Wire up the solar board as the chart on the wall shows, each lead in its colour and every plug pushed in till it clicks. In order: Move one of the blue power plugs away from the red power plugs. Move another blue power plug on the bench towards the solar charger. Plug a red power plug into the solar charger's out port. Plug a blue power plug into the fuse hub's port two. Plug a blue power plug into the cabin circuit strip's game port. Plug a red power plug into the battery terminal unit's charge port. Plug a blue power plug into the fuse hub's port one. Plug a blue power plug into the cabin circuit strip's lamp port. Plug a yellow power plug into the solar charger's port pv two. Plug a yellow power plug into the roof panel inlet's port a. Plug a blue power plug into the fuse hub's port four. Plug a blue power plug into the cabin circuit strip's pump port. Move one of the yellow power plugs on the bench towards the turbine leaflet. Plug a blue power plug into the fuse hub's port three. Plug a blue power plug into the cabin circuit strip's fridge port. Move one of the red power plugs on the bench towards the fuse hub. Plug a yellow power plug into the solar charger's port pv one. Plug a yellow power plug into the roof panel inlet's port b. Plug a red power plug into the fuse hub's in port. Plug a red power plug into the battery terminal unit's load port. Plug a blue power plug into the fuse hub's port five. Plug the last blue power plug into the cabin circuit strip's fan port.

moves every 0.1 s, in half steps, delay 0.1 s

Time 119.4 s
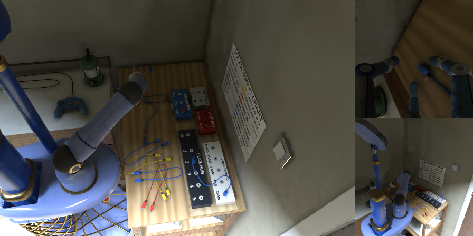C556 R454821532482569570517572433065t500460647i535520646m465521647e466724427

R503516498504498502500t500512500i490494500m510494500
R502518499506498501500t500512500i490494500m511494500
R502520499506498501500t500512500i490494500m511494500
R503518498t500505500i491495500m505497500
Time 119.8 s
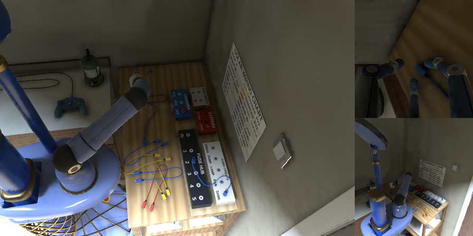C556 R453824532480567572518574436043t500471647i526515647m474515647e472731424

R502516499t500504500i496497500m505497500
R500512500i499499499m502499499
R500506500t500507498i494497497m508495497
Rt500501499i498499499m502499499
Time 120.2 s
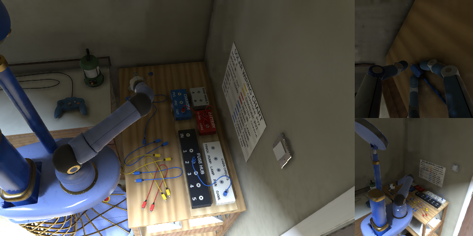C556 R454828532480566573518575437028t500478647i519511646m481511647e475736423

Rt500504498i494497498m505497498
Rt500499501i502501501m498501501
R500500500t500503499i498499499m503498499
R500504500t500501502i500500502m501500502
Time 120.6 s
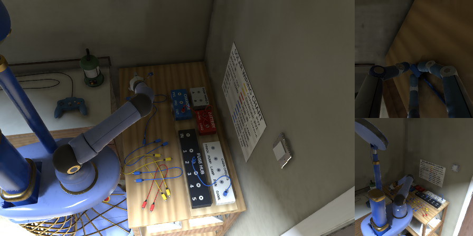C556 R454828532480566573518575437019t500482645i515509645m485509645e475736423

R500506500t500503501i494497502m506497501
R500504500i494496502m502499501
Rt500505500i501501500m499501500
R500502500t500503500i499501499m502500500
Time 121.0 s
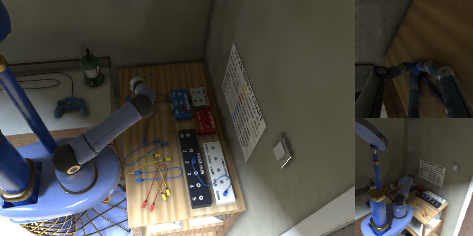C556 R454829532480566573518575437014t500485647i513506647m486506647e475737423

R500500500t500506497i489495494m511496495
R500492500t500511493i480490489m519491490
R500482500t500515491i475488485m523488485
R500470500t500511493
